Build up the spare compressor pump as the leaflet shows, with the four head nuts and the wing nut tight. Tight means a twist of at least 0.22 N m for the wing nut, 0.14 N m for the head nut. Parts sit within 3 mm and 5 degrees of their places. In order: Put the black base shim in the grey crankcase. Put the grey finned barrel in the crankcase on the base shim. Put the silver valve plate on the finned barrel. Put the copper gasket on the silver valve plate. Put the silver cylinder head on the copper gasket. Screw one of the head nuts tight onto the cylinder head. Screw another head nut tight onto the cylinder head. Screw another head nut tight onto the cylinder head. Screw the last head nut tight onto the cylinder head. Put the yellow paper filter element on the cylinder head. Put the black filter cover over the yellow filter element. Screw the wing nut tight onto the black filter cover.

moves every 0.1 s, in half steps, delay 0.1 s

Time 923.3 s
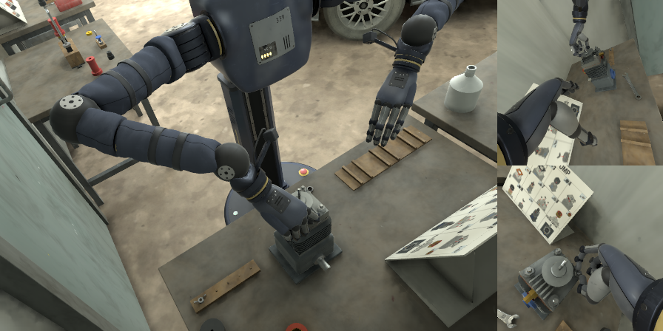C548 R500676358509599511579500439000t510537607i527555608m506544572r490541565l479540557e400609386 L555666416486598487550518585096t515514622i521391623m504391624r487391621l472393600e621623507

Ri495491494
Rt510509495
Rt504499500i499500499
Rt502498499i499503499
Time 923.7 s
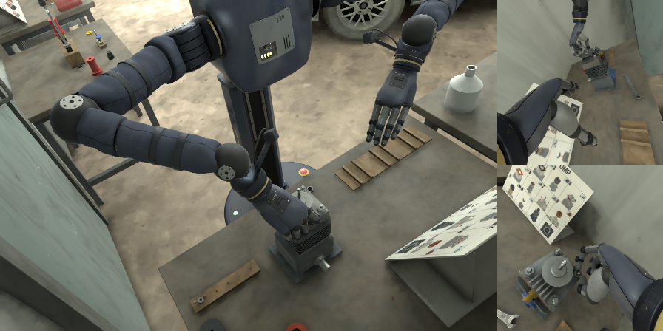C548 R500677358509599511579500439000t510536606i526555609m506544572r490541565l479540557e400609386 L555666416486598487550518585096t515514622i521391623m504391624r487391621l472393600e621623507

Rt501497500i500505499
Rt500498500i502503500
Rt498499500
R500498500t497500500i503499500
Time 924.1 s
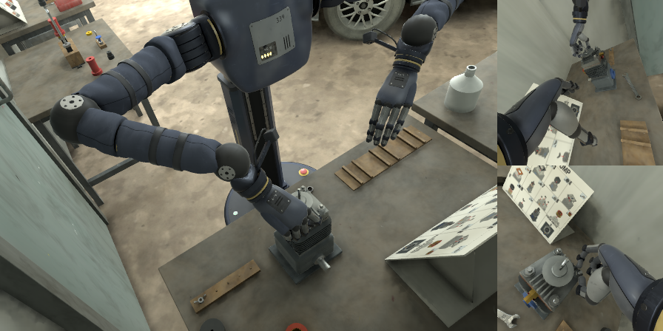C548 R500677358509599511579500439003t511534606i527560608m506544572r490541565l479540557e400609386 L555666416486598487550518585096t515514622i521391623m504391624r487391621l472393600e621623507

Rt497500500
Rt499501500i501497499
Rt503505499i497494498
Rt507510497i494490496
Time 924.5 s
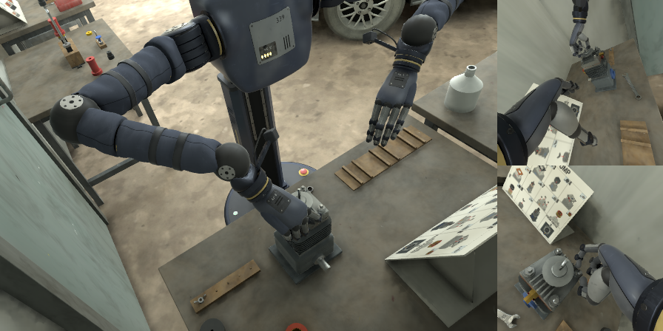C548 R500677358509599511579500439001t508534606i528558608m506544572r490541565l479540557e400609386 L555666416486598487550518585096t515514622i521391623m504391624r487391621l472393600e621623507

Rt507512496i493489495
Rt508509497i494491496
Ri496491495
Rt511509496i499491495
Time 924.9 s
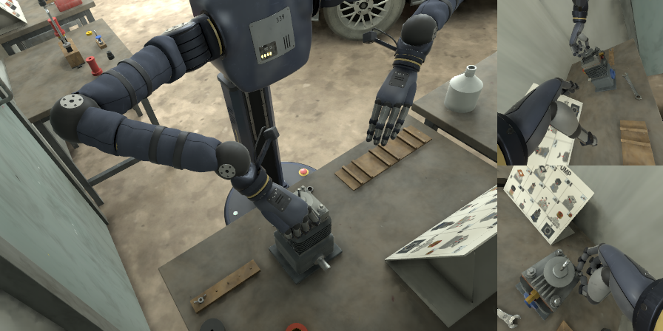C548 R500676359509599511580500439000t507537607i523557609m506544572r490541565l479540557e400609386 L555666416486598487550518585096t515514622i521391623m504391624r487391621l472393600e621623507

Rt511509495
Ri497491494
hold
Rt510509495
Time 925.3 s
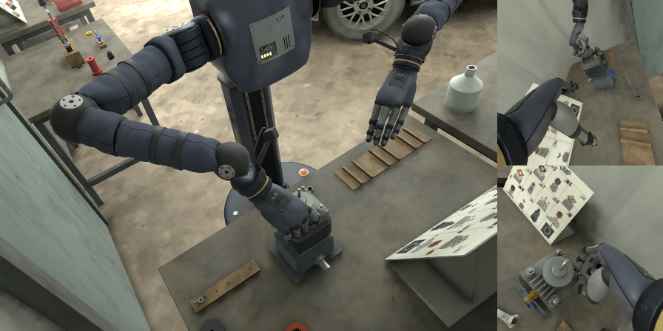C548 R500676358509599511580500439000t508536607i524556609m506544572r490541565l479540557e400609386 L555666416486598487550518585096t515514622i521391623m504391624r487391621l472393600e621623507

hold
hold
Rt503499499i501501498
Rt502497499i503503499
Ri503503499
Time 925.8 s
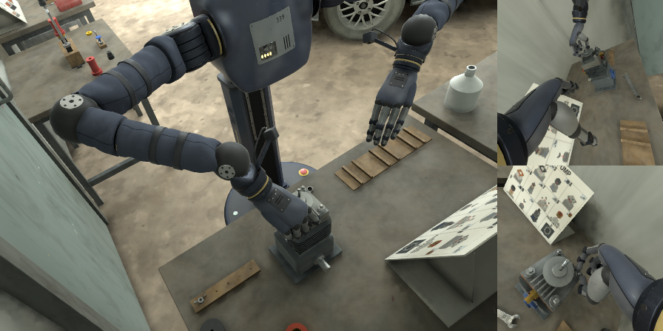C548 R500676358509599511580500439000t508536607i524557609m506544572r490541565l479540557e400609386 L555666416486598487550518585096t515514622i521391623m504391624r487391621l472393600e621623507

R501498502t499498500
Rt498500500i502500500
Rt497500500
Rt498501500i501498500
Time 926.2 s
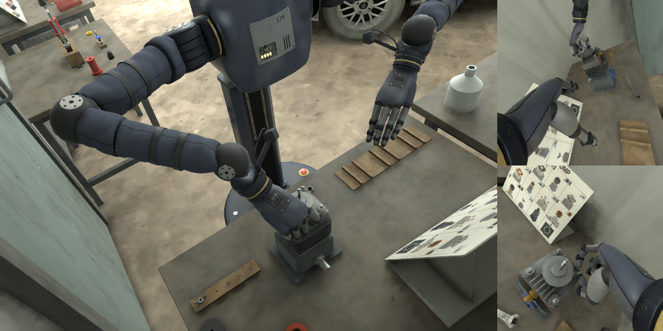C548 R500676358509599511579500439003t509534606i528559608m506544572r490541565l479540557e400609386 L555666416486598487550518585096t515514622i521391623m504391624r487391621l472393600e621623507

Rt501503500i498496499
Rt505508498i495492497
Rt508511496i494489495
Rt509508497
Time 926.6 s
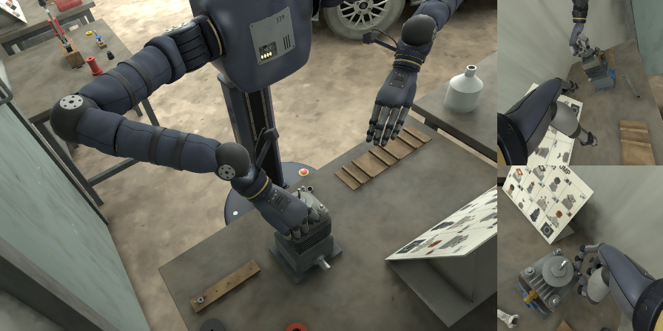C548 R500676358509599511579500439000t509537606i527555607m506544572r490541565l479540557e400609386 L555666416486598487550518585096t515514622i521391623m504391624r487391621l472393600e621623507

R500500500i495492495
hold
hold
Rt509508496
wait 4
Rt502499500i499501500
Rt501497499i501503499
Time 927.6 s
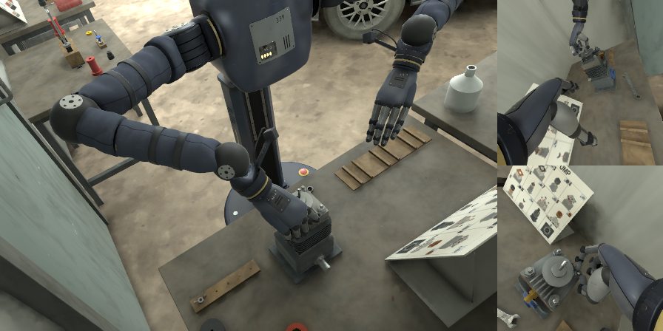C548 R500676358509599511579500439000t509537607i526555608m506544572r490541565l479540557e400609386 L555666416486598487550518585096t515514622i521391623m504391624r487391621l472393600e621623507

Rt500497499i502504499
R500498500t499498500
Rt498499500i502501500
Rt498500500
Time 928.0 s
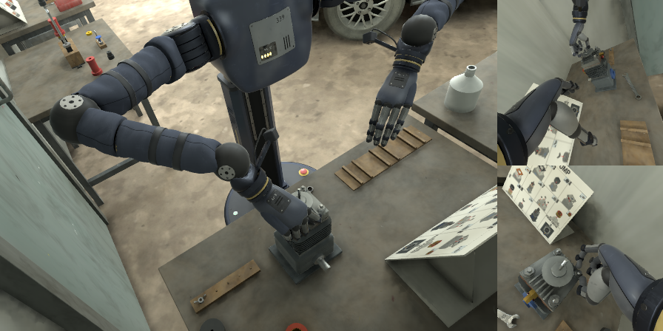C548 R500676358509599511579500439002t509534606i528559608m506544572r490541565l479540557e400609386 L555666416486598487550518585096t515514622i521391623m504391624r487391621l472393600e621623507

hold
Rt500502500i499498500
Rt504506499i496493498
Rt507510497i493489496
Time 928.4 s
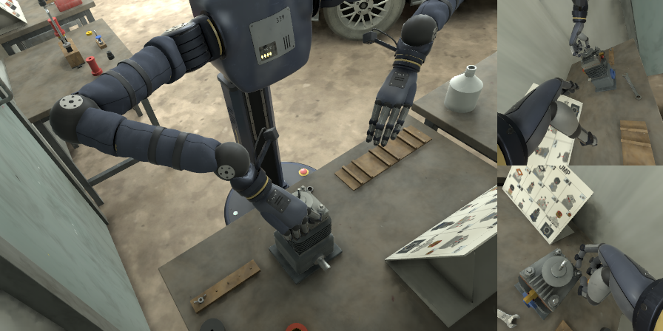C548 R500676358509599511579500439001t508535606i528558608m506544572r490541565l479540557e400609386 L555666416486598487550518585096t515514622i521391623m504391624r487391621l472393600e621623507

Rt508511496i494490495
Rt508508497i496493497
Ri497493496
hold
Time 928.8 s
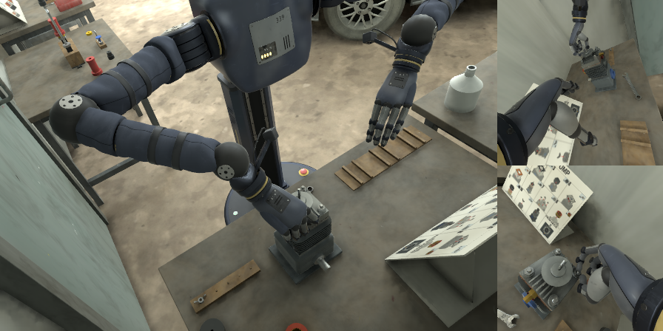C548 R500676358509599511579500439000t510538607i525554608m506544572r491541565l478540558e400609386 L555666416486598487550518585096t515514622i521391623m504391624r487391621l472393600e621623507

hold
hold
Rt507507496i496493495
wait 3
Rt499498499i501504500
Rt498497499i503506500
Rt498497500
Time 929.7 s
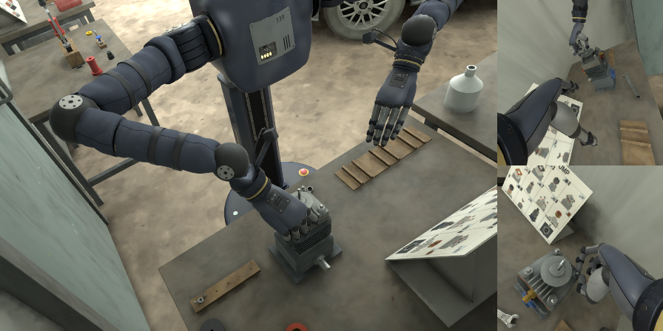C548 R500676357509599511579500439000t511537606i525554607m506544572r491541565l478540558e400609386 L555666416486598487550518585096t515514622i521391623m504391624r487391621l472393600e621623507

Ri503502501
Rt498499500
hold
Rt499501500i500499500
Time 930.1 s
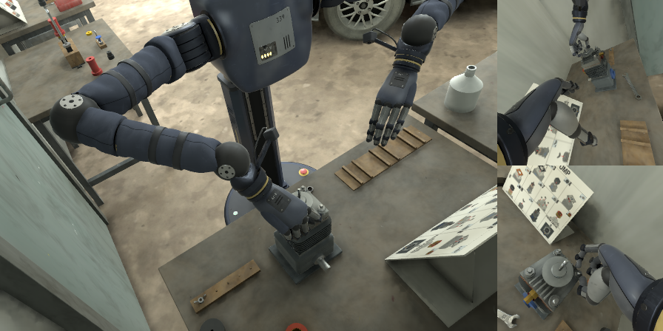C548 R500676358509599511579500439002t509534606i529559608m506544572r491541565l479540558e400609386 L555666416486598487550518585096t515514622i521391623m504391624r487391621l472393600e621623507

Rt502504499i497495498
Rt506509497i494491496
Rt508511496i493489495
Rt508508498i496493497
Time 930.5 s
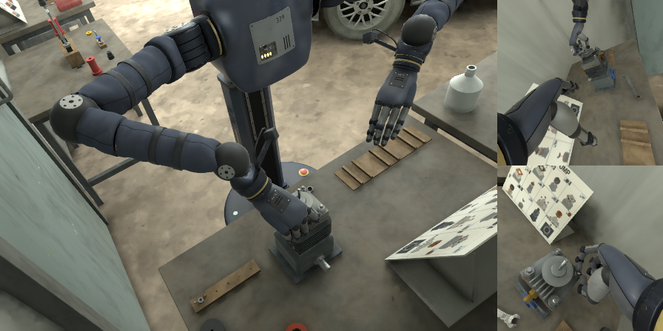C548 R500676358509599511579500439000t509537605i525554606m506544572r491541565l478540558e400609386 L555666416486598487550518585096t515514622i521391623m504391624r487391621l472393600e621623507

Ri498493497
Ri499494497
Ri498493496
Rt507507496i497493495
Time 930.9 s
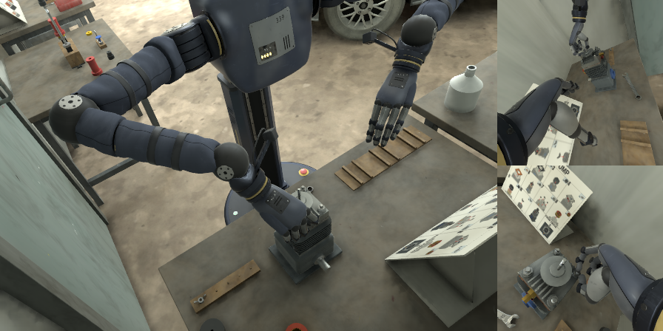C548 R499676357509599511579500439000t511537607i525554608m506544572r491541565l478540558e400609386 L555666416486598487550518585096t515514622i521391623m504391624r487391621l472393600e621623507

hold
Ri495493495
hold
hold
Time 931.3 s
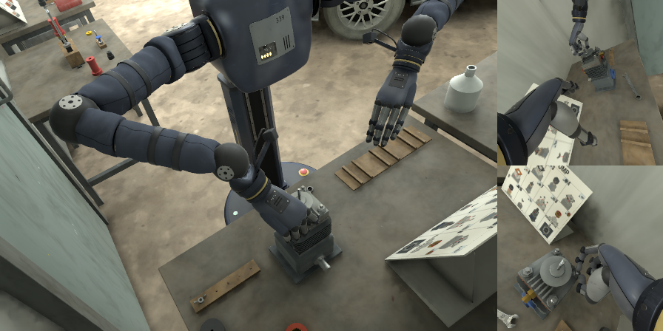C548 R500676357509599511579500439000t511537607i524554608m506544572r491541565l478540558e400609386 L555666416486598487550518585096t515514622i521391623m504391624r487391621l472393600e621623507

Rt504509496i499494496
Rt501503498i503499499
Rt497498499i505504500
Rt497497500i504505501
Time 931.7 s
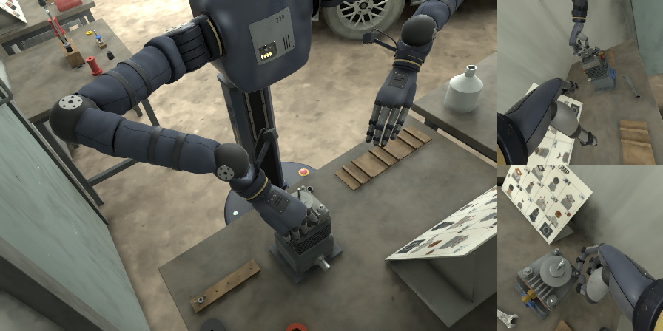C548 R500676357509599511579500439000t511537606i525554607m506544572r491541565l478540558e400609386 L555666416486598487550518585096t515514622i521391623m504391624r487391621l472393600e621623507

Rt501496500i501506501
Rt505497500i496505500
Rt508497500i492504500
Rt501500500i499500500
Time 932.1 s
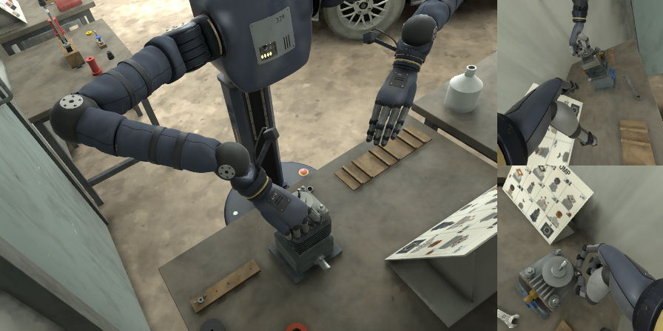C548 R500676358509599511579500439004t513533606i525561608m506544572r491541565l479540558e400609386 L555666416486598487549518585096t515514622i521391623m504391624r487391621l472393600e621623507

Rt499500500i501500500m500500501
Rt501498500i497501500m500499502r500499501l500499501
Rt504497501i494502500m500499502
R500498500
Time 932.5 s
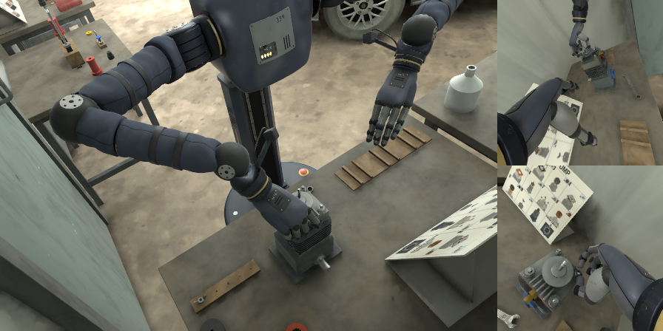C548 R500676358509599511579500439006t515532606i521563608m506544573r491540566l479540558e400609386 L555666416486598487550518585096t515514622i521391623m504391624r487391621l472393600e621623507

R500490500t502499500l500500501
R502480499
R499474491498498501500
R494474477497496502500
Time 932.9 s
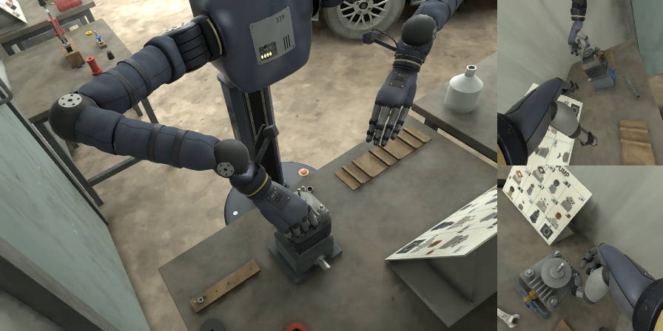C548 R500673358509599511579500439008t518530606i518563608m506543574r491540566l478539559e400608386 L555666416486598487550518585096t515514622i521391623m504391624r487391621l472393600e621623507

R489482456493490505500
R487490439490486507500
R488496430488486508500e519492492
R491500431487486506500
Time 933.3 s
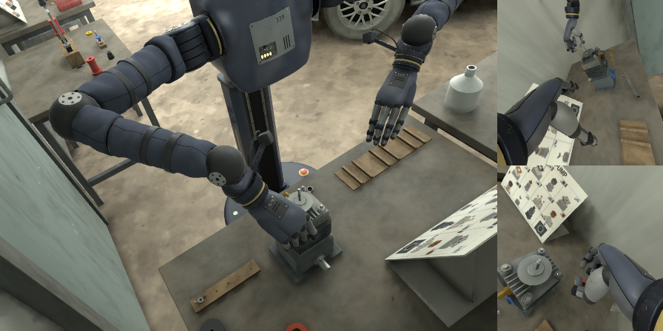C548 R497670347504600506584500446008t518530606i518563608m506543574r491540566l478540559e401607386 L555666416486598487550518585096t515514622i521391623m504391624r487391621l472393600e621623507

R490508436489486505500
R489520442493486505500
R490536446497486502500
R491548448498488501500
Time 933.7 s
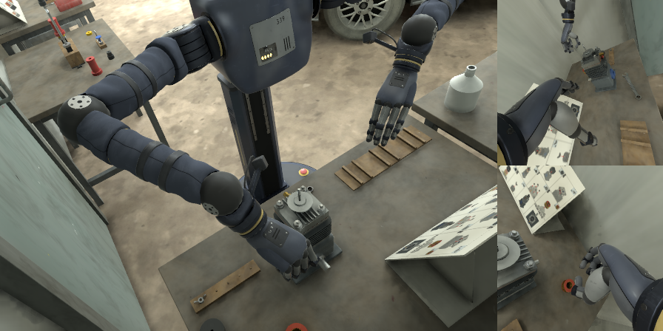C548 R495673333500600500589500455008t518530606i518563608m506543574r491540566l478540559e406608383 L555666416486598487550518585096t515514622i521391623m504391624r487391621l472393600e621624507

R492554450498488501500
R494554453499488498500
R495554455499488498500
R495558457500488500500e536534485
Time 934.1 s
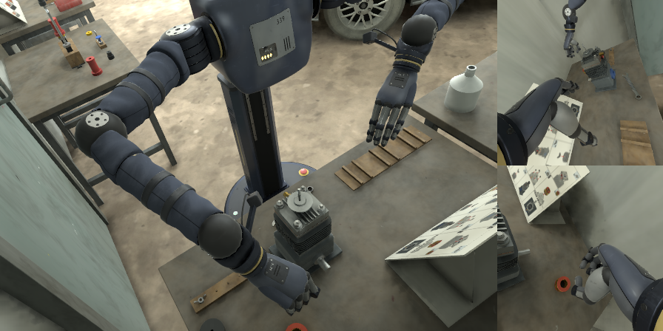C548 R494685322500600500593500463008t518530606i518563608m506543574r491540566l478540559e411615379 L555666416486598487550518585096t515514622i521391623m504391624r487391621l472393600e621624507

R498562472
R499564488497496499500
R498560497497498499500
R497550499
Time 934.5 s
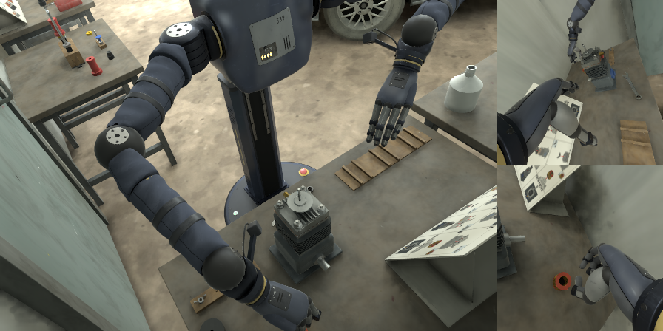C548 R493698317500600500595500468008t518530606i518563608m506543574r491540566l478540559e418623377 L555666416486598487550518585096t515514622i521391623m504391624r487391621l472393600e621624507

R499536503
R501524502
R501512502
hold
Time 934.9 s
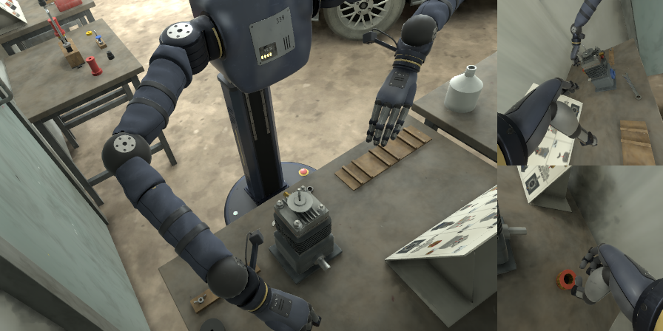C548 R493706317500600500595500468008t518530606i518563608m506543574r491540566l478540559e420628377 L555666416486598487550518585096t515514622i521391623m504391624r487391621l472393600e621624507

hold
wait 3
Rt500496506i499505507m499500506
Rt500487514i500519516m499507525
Rt499470517i502533516m499532545
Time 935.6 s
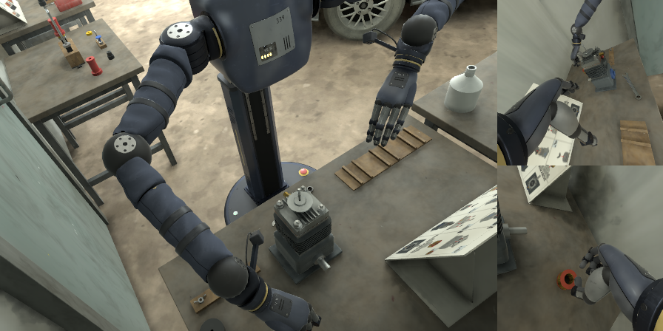C548 R493706317500600500595500468012t518528610i517567613m505543578r491540566l478540559e420628377 L555666416486598487550518585096t515514622i521391623m504391624r487391621l472393600e621624507

Rt500466511i504532507m503557542
Rt498474502i503516500m502555524
Rt498487498m500527505
Rt498494498i502503499m499513499
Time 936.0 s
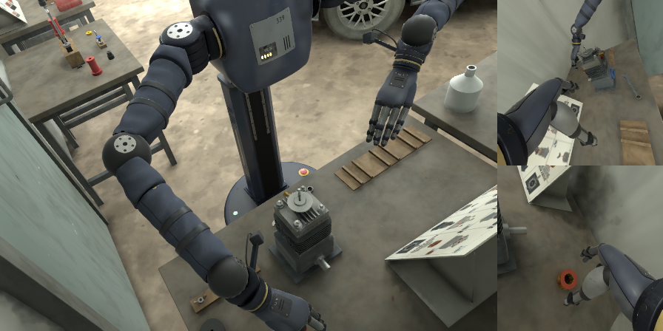C548 R493706317500600500595500468094t517492624i523604625m507598626r491540566l478540559e420628377 L555666416486598487550518585096t515514622i521391623m504391624r487391621l472393600e621624507

hold
Rt500499500
Rm500501500
hold
hold
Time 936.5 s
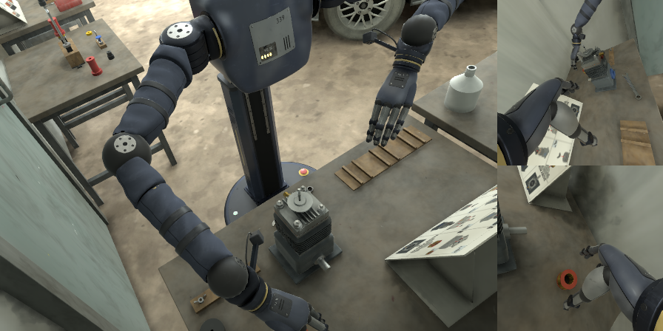C548 R493706317500600500595500468096t515488623i524606624m506606625r491540566l478540559e420628377 L555666416486598487550518585096t515514622i521391623m504391624r487391621l472393600e621624507

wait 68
R501504497t500509501i500491501m500493500
R499510496m500489500
R501518494t500507501i500492501m500495500
R501522494t500503500m500495500
